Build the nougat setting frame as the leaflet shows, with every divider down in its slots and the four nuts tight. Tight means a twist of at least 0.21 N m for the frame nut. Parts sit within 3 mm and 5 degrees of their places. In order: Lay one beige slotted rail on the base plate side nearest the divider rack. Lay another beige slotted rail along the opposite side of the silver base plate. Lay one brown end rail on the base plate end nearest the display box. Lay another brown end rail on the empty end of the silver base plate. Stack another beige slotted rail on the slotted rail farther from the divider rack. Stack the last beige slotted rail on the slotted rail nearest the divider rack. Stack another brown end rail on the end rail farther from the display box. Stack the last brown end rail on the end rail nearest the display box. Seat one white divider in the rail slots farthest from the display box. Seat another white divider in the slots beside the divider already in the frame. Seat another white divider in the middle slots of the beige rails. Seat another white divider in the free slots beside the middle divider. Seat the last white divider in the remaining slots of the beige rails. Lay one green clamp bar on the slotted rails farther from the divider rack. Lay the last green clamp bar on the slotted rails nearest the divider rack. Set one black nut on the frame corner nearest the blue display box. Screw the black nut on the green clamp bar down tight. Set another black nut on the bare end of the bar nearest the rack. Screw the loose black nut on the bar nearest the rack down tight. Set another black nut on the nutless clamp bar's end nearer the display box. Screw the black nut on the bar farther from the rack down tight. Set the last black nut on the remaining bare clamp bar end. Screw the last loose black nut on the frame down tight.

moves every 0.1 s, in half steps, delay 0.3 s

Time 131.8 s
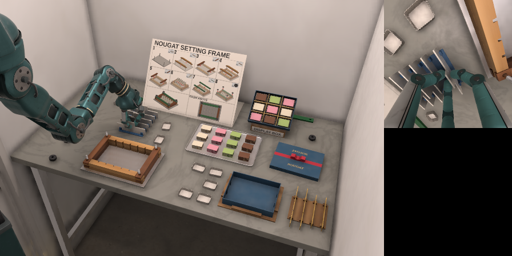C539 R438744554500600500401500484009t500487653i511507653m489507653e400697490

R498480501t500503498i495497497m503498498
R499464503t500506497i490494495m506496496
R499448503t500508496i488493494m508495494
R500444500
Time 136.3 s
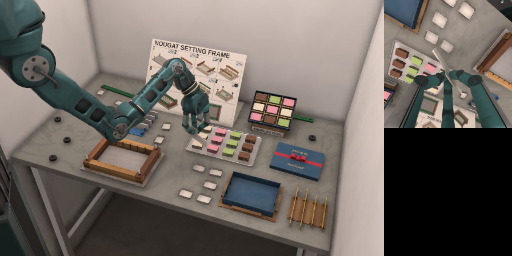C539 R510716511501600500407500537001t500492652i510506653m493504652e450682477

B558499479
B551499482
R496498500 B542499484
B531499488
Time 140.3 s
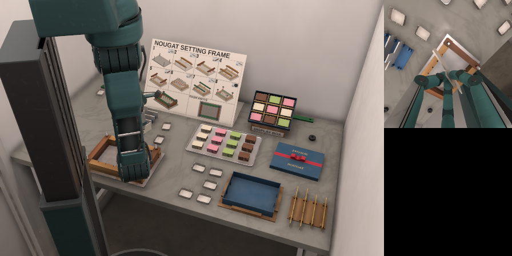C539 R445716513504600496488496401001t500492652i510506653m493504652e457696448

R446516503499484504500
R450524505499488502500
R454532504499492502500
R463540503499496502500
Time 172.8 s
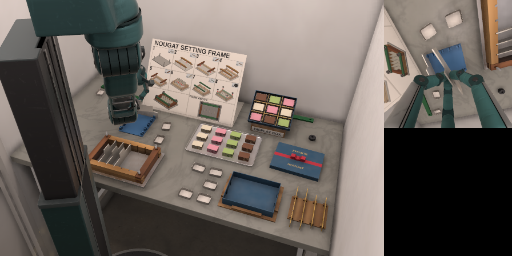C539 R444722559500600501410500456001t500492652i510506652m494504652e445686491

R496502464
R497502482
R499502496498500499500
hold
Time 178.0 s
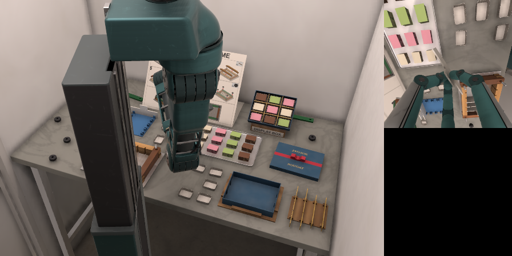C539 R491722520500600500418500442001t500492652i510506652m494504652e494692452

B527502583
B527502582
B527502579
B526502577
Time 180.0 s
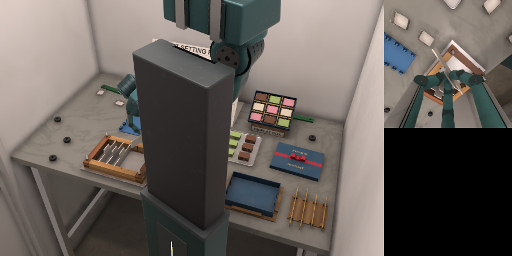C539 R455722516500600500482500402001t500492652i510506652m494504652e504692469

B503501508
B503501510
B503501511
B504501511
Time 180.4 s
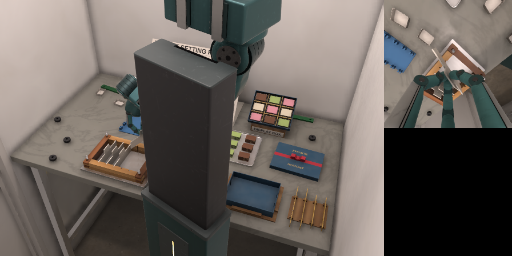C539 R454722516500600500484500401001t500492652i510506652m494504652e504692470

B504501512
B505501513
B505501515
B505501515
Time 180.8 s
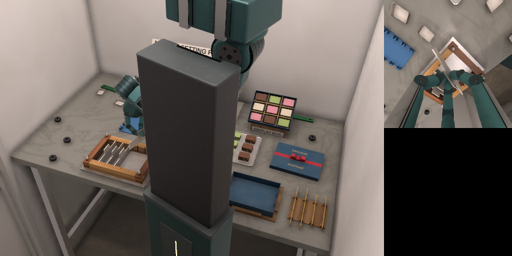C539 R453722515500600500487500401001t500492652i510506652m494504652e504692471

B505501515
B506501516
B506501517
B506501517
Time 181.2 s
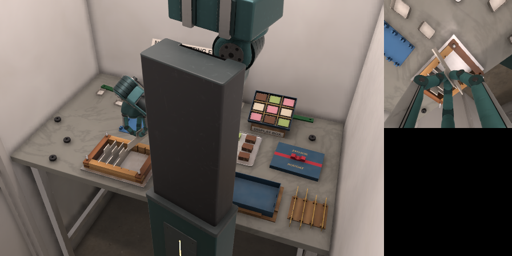C539 R451722514500600500492500400001t500492652i510506652m494504652e504692472

B505501517
B505501517
B506501518
B506501518
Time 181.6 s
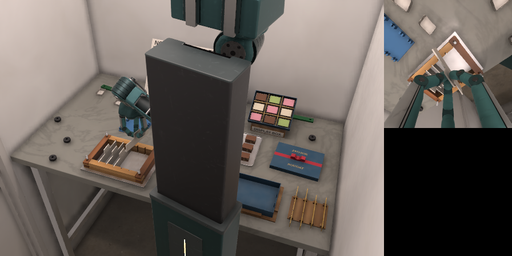C539 R449722512500600500497500400001t500492652i510506652m494504652e504692474

B505501516
B505501515
B505501516
B505501515
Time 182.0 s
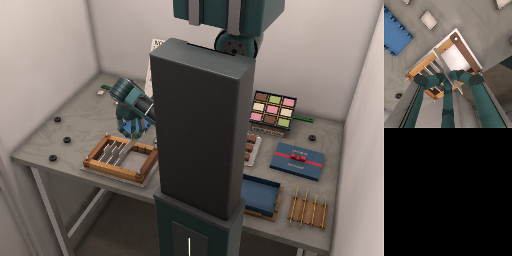C539 R447722511500600500502500400001t500492652i510506652m494504652e504692475

B504501514
B504501513
B504501512
B503501511
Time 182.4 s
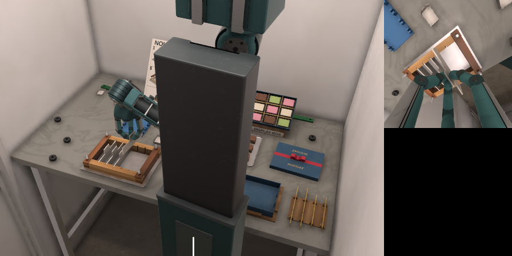C539 R445722509500600500507500400001t500492652i510506652m494504652e504692476

B503501509
B503501509
B502501507
B501501505
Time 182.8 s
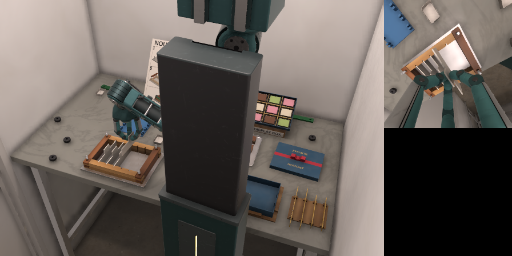C539 R444722508500600500510500401001t500492652i510506652m494504652e504692477

B501501504
B501501503
hold
hold
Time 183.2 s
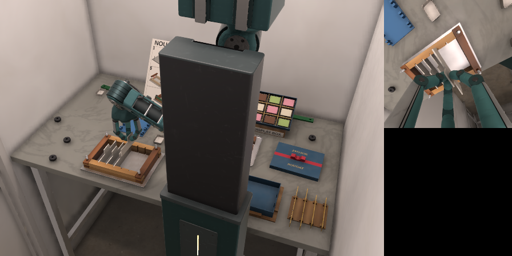C539 R443722508500600500512500401001t500492652i510506652m494504652e504692478

B500500500
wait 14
R499510498
R497522495501498498500
R494534493503496497500
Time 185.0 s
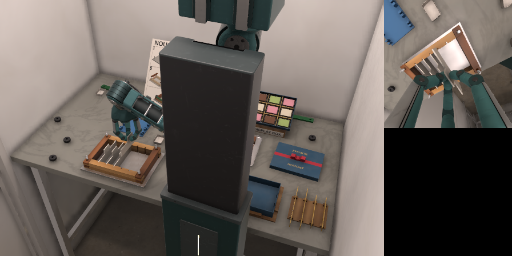C539 R443722508500600500512500401001t500492652i510506652m494504652e504692478

R490540492503496497500
R492536494501496498500
R495528495
hold
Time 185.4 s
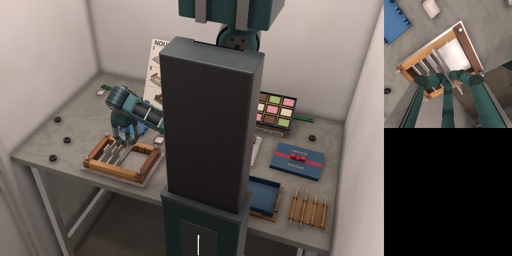C539 R442729507502600502514502401001t500492652i510506652m494504652e505692477

R500504500502500499500
hold
hold
R498502499
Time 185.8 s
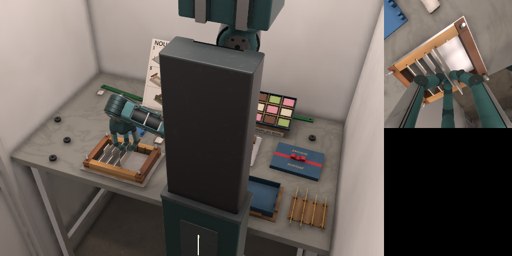C539 R441732506503600503515502401001t500492652i510506652m494504652e505692476

R498504499
R498504501
R500504500
R500508500
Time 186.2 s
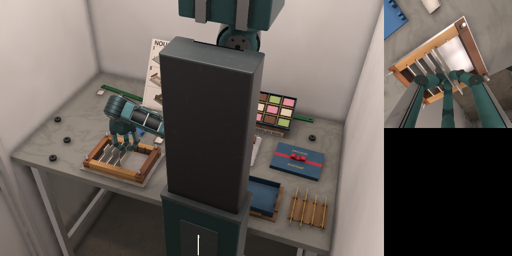C539 R441733506503600503515502401001t500492652i510506652m494504652e505692476

R500512500499500498500
R500512500
R500510500
hold
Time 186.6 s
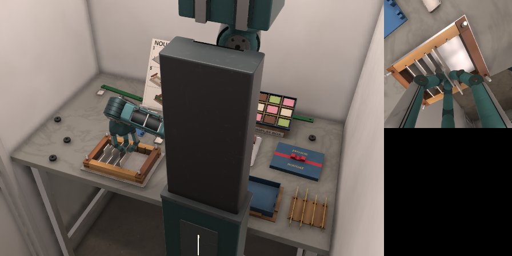C539 R441735506504600503515502401001t500492652i510506652m494504652e505692476

hold
hold
R500512500
R500522500
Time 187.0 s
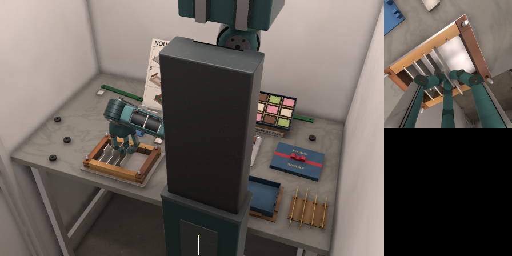C539 R441736506504600503515502401001t500492652i510506652m494504652e505692476

R500524500499502502500
R500522500
R502520499
R502514499
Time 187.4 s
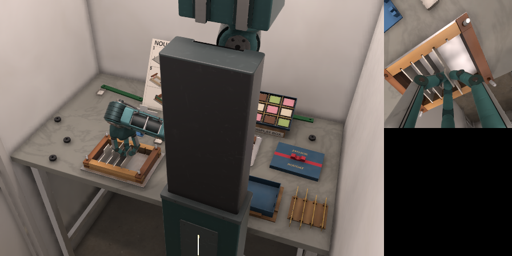C539 R441739506504600502514502401001t500492652i510506652m494504652e506692476

hold
hold
R500500500
hold
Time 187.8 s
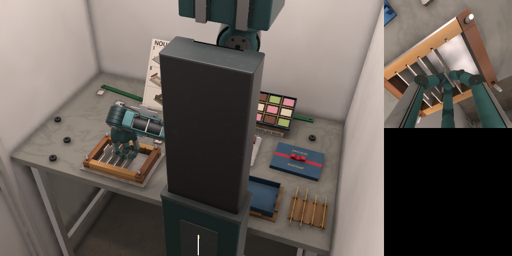C539 R441742506503600502514502401001t500492652i510506652m494504652e506693476

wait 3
Rt500503498i494496496m504498497
Rt500496500i500500499m497502499
Rt500490501i505503500m491505501
Rt500490501i506503500m490506501
Rt500492501i506503501
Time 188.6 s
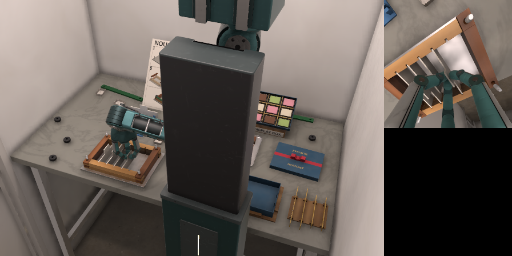C539 R441742506503600502514502401002t500492652i510506652m493504652e506693476

Rt500497500i503502500
Ri501500500m499501500
hold
R500488500
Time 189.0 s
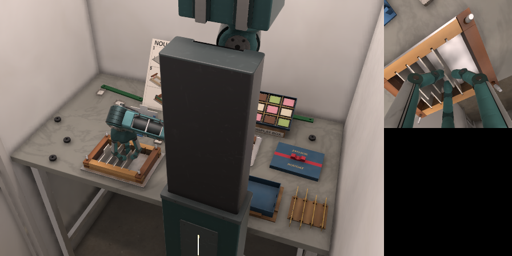C539 R441742506503600502514502401021t500481653i516509652m484509652e506693476

R501474502
R502466508
R502462514
R503466528504514507500
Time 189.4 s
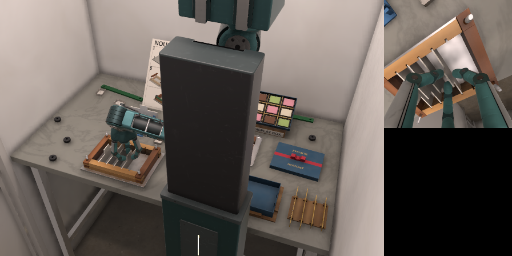C539 R441741506503600502514502401021t500481652i516509652m483510652e506693476

R506474544508534514500
R506486546508550521500
R504492540507560525500
R505496534505564528500
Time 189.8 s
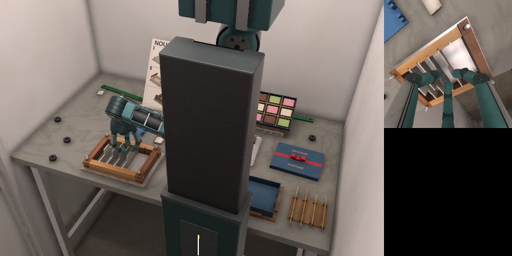C539 R442733511499600504506504400021t500481652i516509652m483510652e506692478

R506498530503566528500
R506500530501564529500
R504502530500564531500
R504502530499562533500
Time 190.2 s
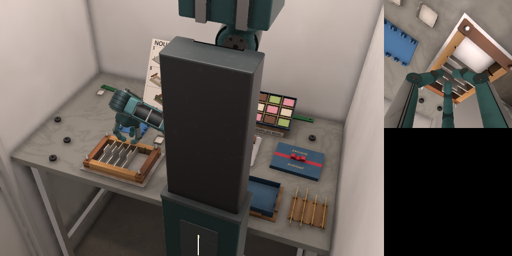C539 R442731519484598512462505408021t500481652i516509652m483510652e506693479

R504500532497562534500
R504498530494560539500
R503500528492558541500
R505500528490558540500
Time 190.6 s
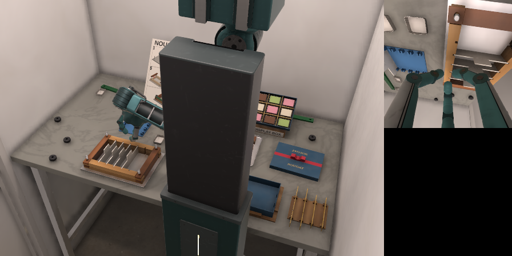C539 R443732526469592523424490436021t500481652i516509652m483510652e508693480

R506500530487558539500
R504502530483558538500
R504502530479558537500
R504500532476558535500
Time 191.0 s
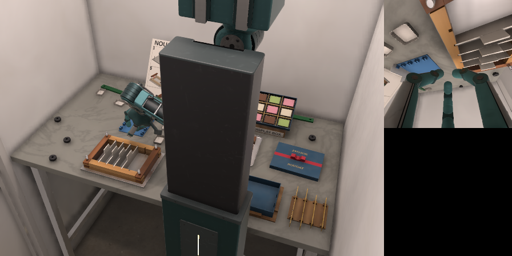C539 R443731533455583534411462475021t500481652i516509652m483510652e511694481

R502498532471556532500
R502498532469556531500
R503500534468556529500
R503500534466556528500
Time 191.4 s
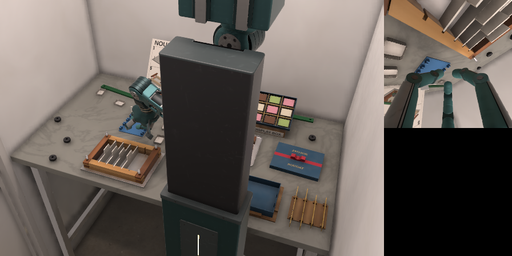C539 R444731540450576542423439520021t500481652i516509652m483510652e512693484

R502498532465556526500
R504500532464556520500
R502500532461556517500
R502498532460556513500
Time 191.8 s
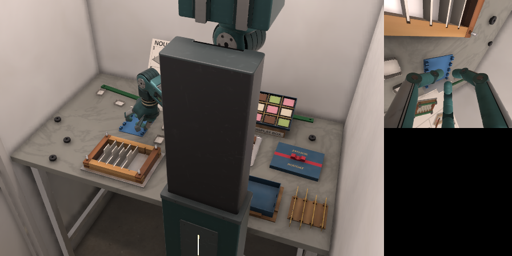C539 R444731547452576544455436562021t500481652i516509652m483510652e511692490

R502498531458556507500
R502498531457556501500
R500498533458558499500
R499498533462560498500
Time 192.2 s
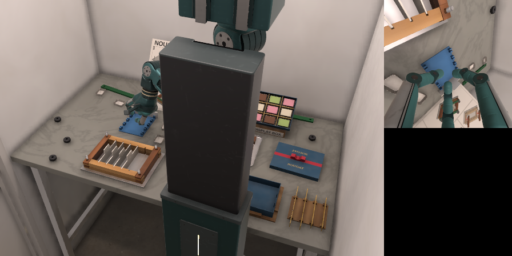C539 R445731554462584539495455589021t500481652i516509652m483510652e508689499

R498500532465562499500
R500500533468564498500
R502500532472564497500
R502500532474566497500
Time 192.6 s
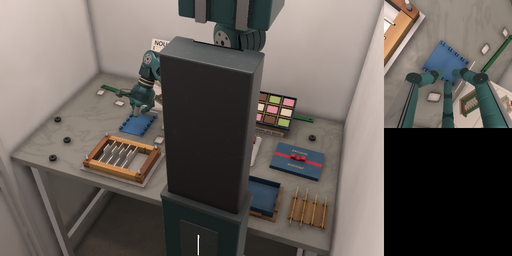C539 R445731560477594526536483592021t500481652i516509652m483510652e503683509

R502502532476568496500
R503502534478568495500
R504502538482566494500
R503506543483558492500
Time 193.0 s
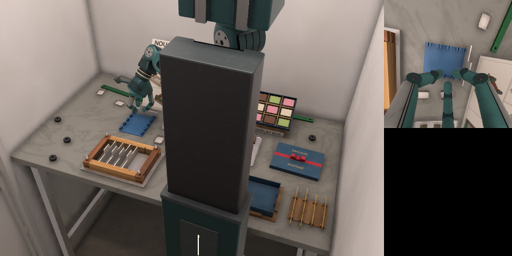C539 R446732567489599513575499566021t500481652i516509652m483510652e501678516

R503510549488548493500
R501514543493530496500
R501516529
R501510512
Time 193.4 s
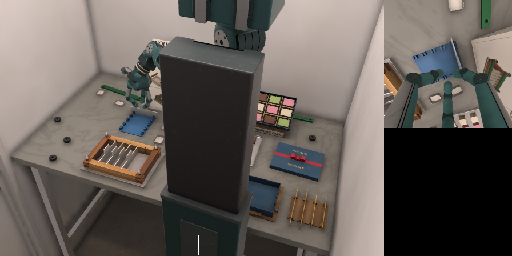C539 R447733575498600502597501525021t500481652i516509652m483510652e499672523

R501504504502500499500
hold
hold
R499506498
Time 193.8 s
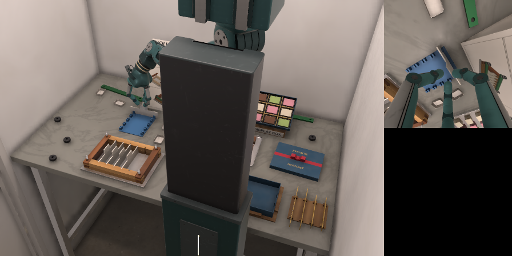C539 R447736581500600499599500516021t500481652i516509652m483510652e498668527

R499512498
R500516500
R500516500
R502518499
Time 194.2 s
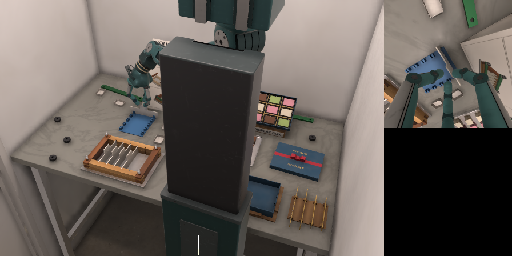C539 R447737580500600500599500516021t500481652i516509652m483510652e498668527

R502520499
R500520500
R500518500
R500512500
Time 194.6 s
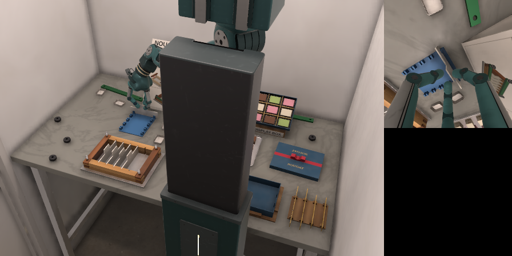C539 R447740580500600500599500516021t500481652i516509652m483510652e497667528

hold
hold
hold
Rt500505500i496498500m504498500
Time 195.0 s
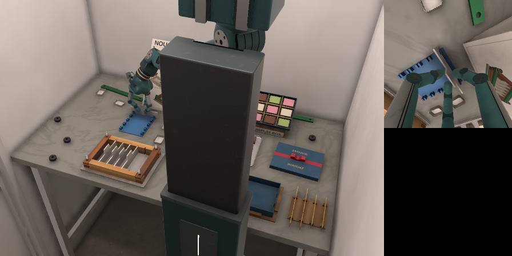C539 R447744580500600500599500516021t500481652i516509652m483510652e497665529

hold
Rt500505500i496498500m504498500
Rt500505500i496498500m504498500
Rt500505500i496498500m504498500
Rt500505500i496498500m504498500
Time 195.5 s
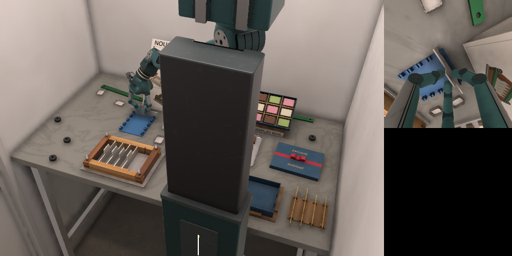C539 R447744580500600500599500516014t500485652i513508652m486508652e497666529

Rt500505500i498499500m504497500
Rt500506500i500500499m504497500
R500492500t500501499i500500499m505497500
R500478500t500502498i496498498m502499498
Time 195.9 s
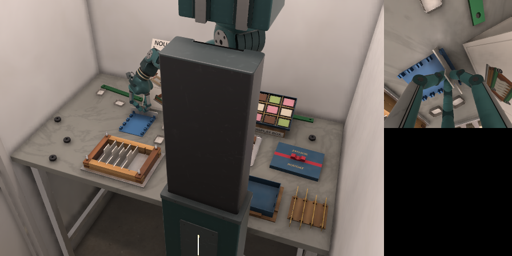C539 R447743580500600500599500516006t500490653i511506653m490506653e497666529

R499458498t500506497i491495497m506497496
R502442491t500509496i489494495m508495494
R503438479502492501500
R503446464505480503500t500507496
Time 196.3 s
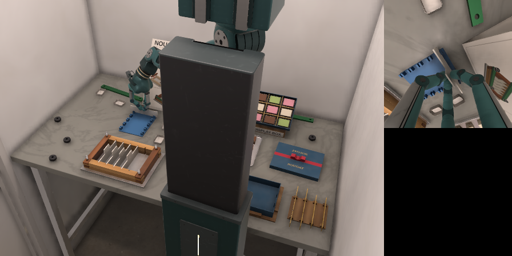C539 R447740581500600500599500516003t500492653i511506653m493504653e497668527

R501460456507466504500
R498474455514448507500
R499484459519438509500
R503490464523434510500
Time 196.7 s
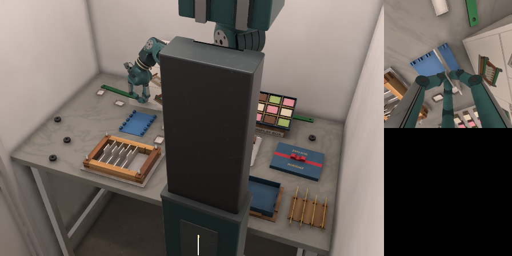C539 R448728575498600503597501526001t500493652i510506653m493504652e500675521

R504494468527434509500
R504498468531438508500
R502500468535440507500
R501502467537442507500
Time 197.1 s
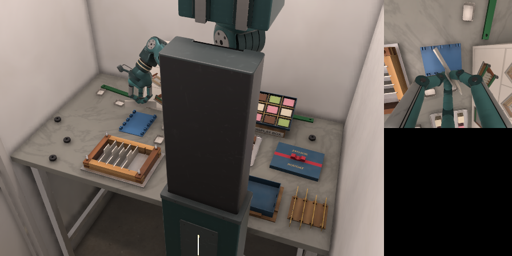C539 R448724567487598516575499566001t500493652i510506653m493504652e504681513

R504502468541444506500
R504502468544444503500
R502502468546446500500
R502500468545446496500
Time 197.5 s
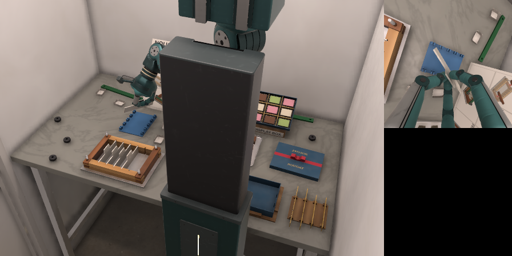C539 R448724561470590532540481590001t500493652i510506653m493504652e508687503

R501500467545446490500
R503500466543446484500
R503502464542448480500
R501502465541448477500
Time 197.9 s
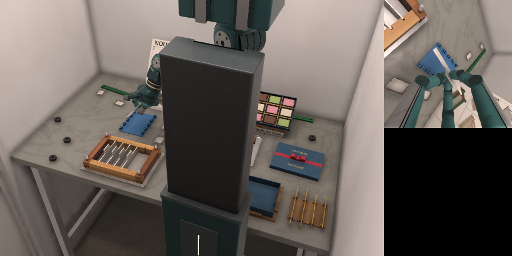C539 R448724554455577545502450587001t500493652i510506653m493504652e513692492

R499500465538448473500
R501500465536448472500
R501500467535448470500
R501498467537448467500
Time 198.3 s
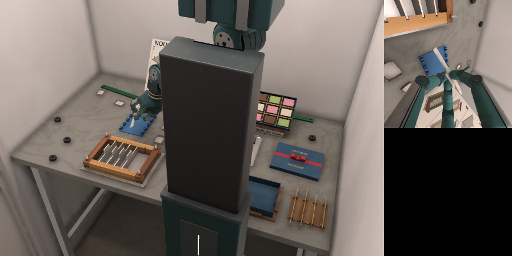C539 R448724547447569549463429560001t500493652i510506653m493504652e516694485

R500498467535448468500
R501500467532446465500
R501500467527446462500
R500498467525446462500
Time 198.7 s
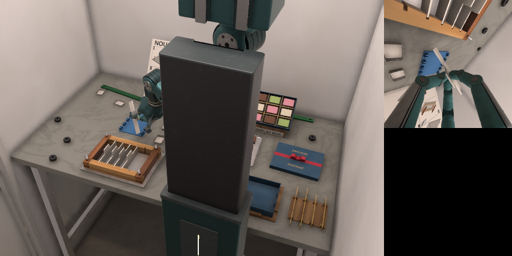C539 R448724539444569546430431519001t500493652i510506653m493504652e519695480

R498500468521446461500
R500500467518446460500
R500498469514446459500
R500498469512444460500t500506497i490494494
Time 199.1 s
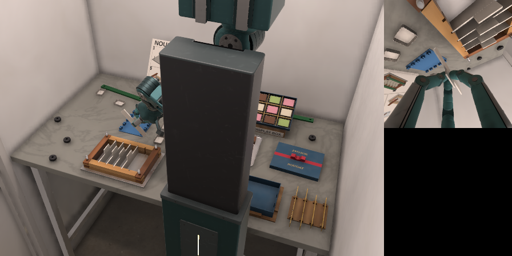C539 R448724532447576538415453475001t500493652i510506653m493504652e519695477

R498500469510442460500
R499502471509440463500
R499502471505440464500t500507497
R499502471503438466500
